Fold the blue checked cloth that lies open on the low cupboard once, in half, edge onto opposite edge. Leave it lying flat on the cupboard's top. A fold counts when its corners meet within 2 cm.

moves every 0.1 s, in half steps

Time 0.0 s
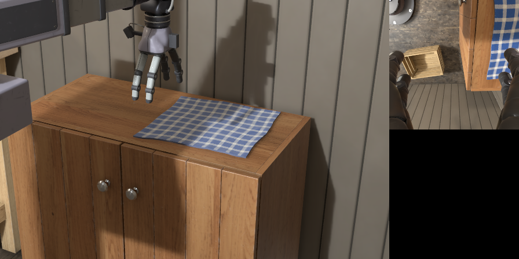C525 R478638613500600500545500589126t518426647i518574647m482574647r482426647e462577594

hold
R499500504500496500500t500506500i500494500m500494500r500506500
R496500510500488500500t500512500i500489500m500489500r500511500
R495500517500480500500t500511500i500489500m500489500r500511500
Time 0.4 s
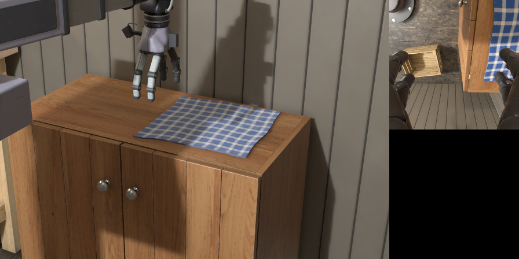C525 R478638614500600500541500591119t518432647i518568647m482568647r482432647e462577595

R493500526500470500500t500509499i500489499m500489499r500511499
R491500532500464500500t500506500i500489500m500489500r500511500
R489500533500464500500t500505500i500489500m500489500r500511500
R491500532500464500500t500506500i500488500m500488500r500512500
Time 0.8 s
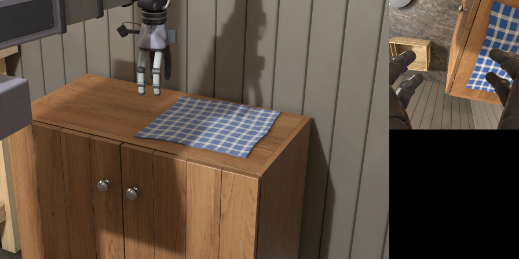C525 R476638621500600500514500599093t518443647i518553647m482553647r482447647e460577601

R491500532500462500500t500507500i500489500m500489500r500511500
R491500532500464500500t500508500i500489500m500489500r500511500
R492500533500462500500t500508500i500488500m500488500r500512500
R492500533500464500500t500508500i500488500m500488500r500512500
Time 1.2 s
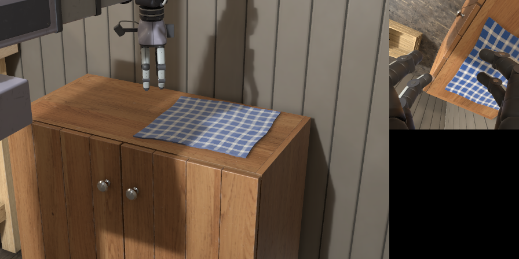C525 R474638628500600500486500599070t518453647i518539647m482539647r482461647e459577607

R491500532502464501500t500509500i500488500m500488500r500512500
R491500532502464501500t500509500i500488500m500488500r500512500
R491500532500464500500t500510500i500488500m500488500r500512500
R491500532500462500500t500512500i500494500m500494500r500506500
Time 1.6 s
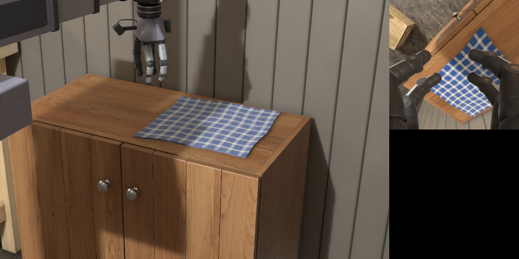C525 R472638635500600500462500593048t518462647i518527647m482527647r482473647e458577614

R491500532500464500500t500512500i500494500m500494500r500506500
R491500532500464500500t500512500
R491500532500462500500t500504499i500490498m500490498r500510498
R491500532500462500500t500514495i500476491m500476491r500524491
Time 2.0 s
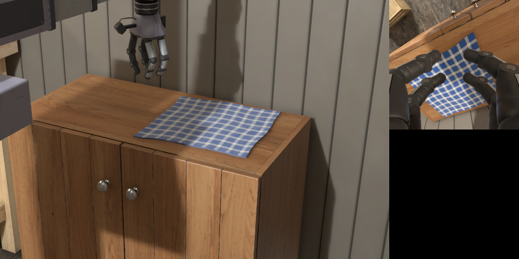C525 R470638642500600500435500576026t518476646i518518646m482518646r482482646e457577620

R491500532500464500500t500501500i500499500m500499500r500501500
R491500532500464500500t500509498i500494497m500494497r500507497
R491500532500464500500t500497502i500513504m500513504r500487504
R491500532500464500500
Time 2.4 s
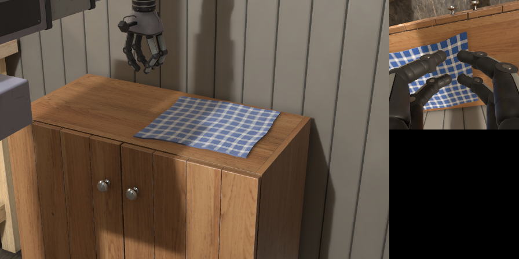C525 R468638649500600500418500558012t518483645i518512644m482512644r482489644e455577627

R492500530500466500500t500496502
R493500523502474501500
R497500516502482501500
R499500507500492500500
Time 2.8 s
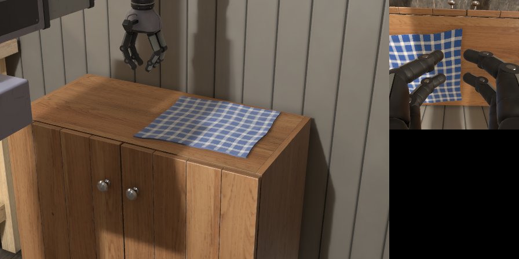C525 R467638654500600500408500539025t518479647i518520646m482520646r482480646e455577632

hold
Ri500501500
hold
R500500500
R500504500
R500512500e500512500
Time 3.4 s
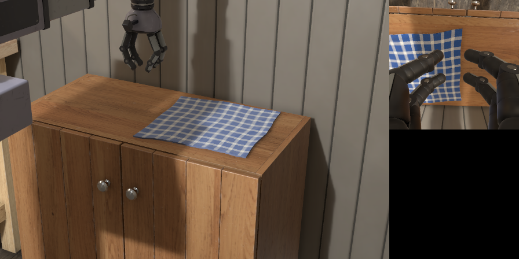C525 R467639654500600500408500539026t518479647i518521646m482520646r482480646e454577632

R500522500e500522500
R500534500e500534500
R500546500e500540500
R500554500e500544500
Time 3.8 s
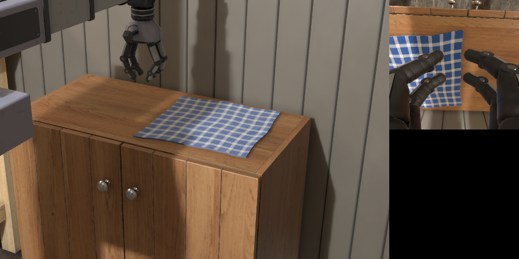C525 R467647654500600500408500539026t518479647i518521646m482520646r482480646e454584632

R500558500e500544500
R500558500e500544500
R500556500e500544500
R500558500e500544500
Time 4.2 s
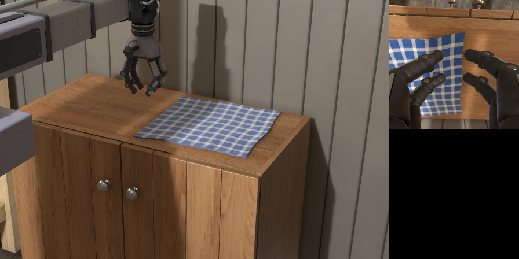C525 R467657654500600500408500539026t518479647i518521646m482520646r482480646e454594632

R500558500e500544500
R500556500e500542500
R500556500e500542500
R500554500e500542500
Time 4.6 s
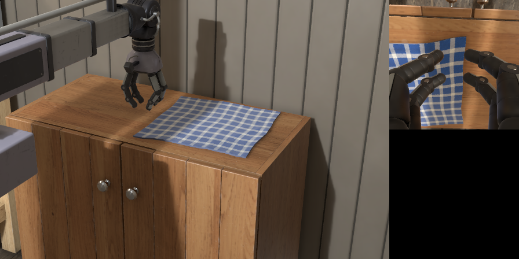C525 R467666654500600500408500539026t518479647i518521646m482520646r482480646e454604632

R500556500e500544500
R500558500e500544500
R500558500e500544500
R500556500e500542500
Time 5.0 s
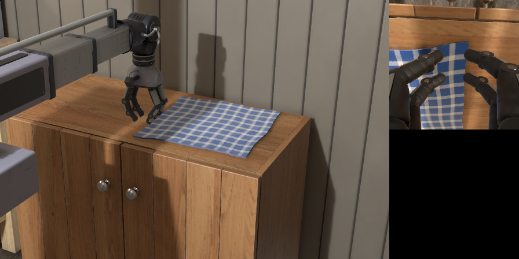C525 R467677654500600500408500539026t518479647i518521646m482520646r482480646e454614632

R500556500e500544500
R500548500e500542500
R500534500e500534500
R500518500e500518500
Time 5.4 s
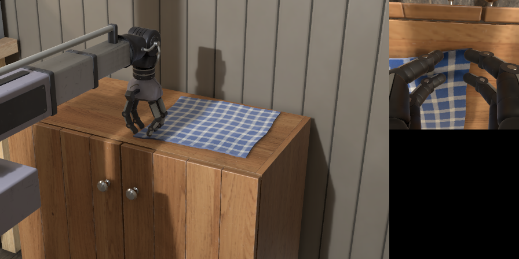C525 R467685654500600500408500539026t518479647i518521646m482520646r482480646e454623632

hold
hold
R502500504
R505500510
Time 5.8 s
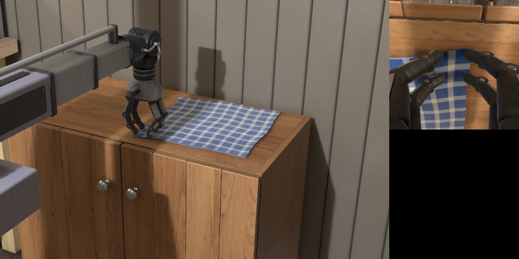C525 R467685655500600500408500539026t518479647i518521646m482520646r482480646e454624633

R504500511
R503500508
R502500504
hold
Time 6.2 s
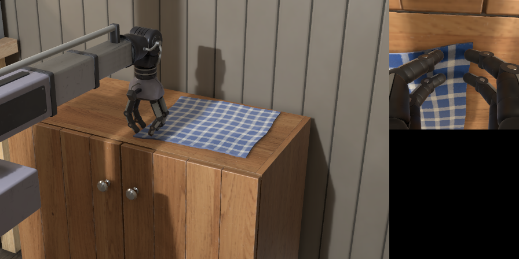C525 R468685656500600500408500539026t518479647i518521646m482520646r482480646e455624634

hold
R493500502
R486500504
R485500505
R488500505
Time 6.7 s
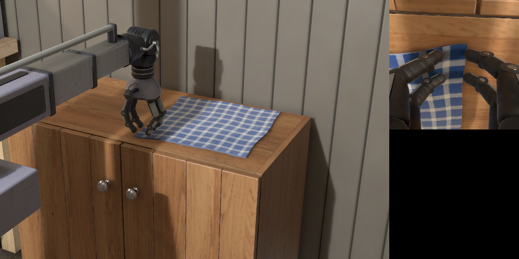C525 R465685657500600500408500539026t518479647i518521646m482520646r482480646e453624635

R493500502
hold
hold
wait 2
R500502500
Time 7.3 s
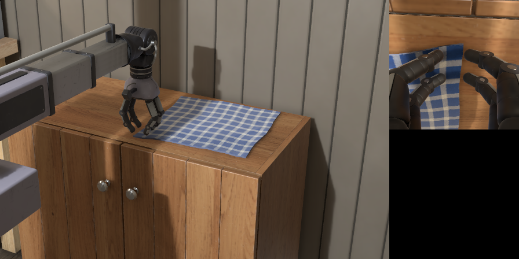C525 R465685657500600500408500539026t518479647i518521646m482520646r482480646e453624635

hold
R500502500
R500504500
R500506500
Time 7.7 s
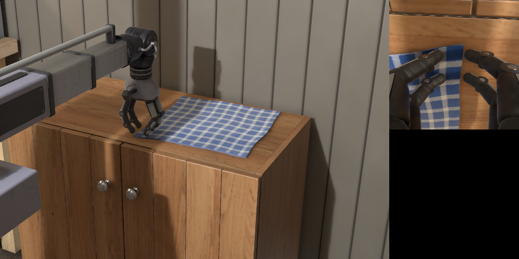C525 R465686657500600500408500539026t518479647i518521646m482520646r482480646e453624635

R500506500
R500506500
R500508500
R500508500
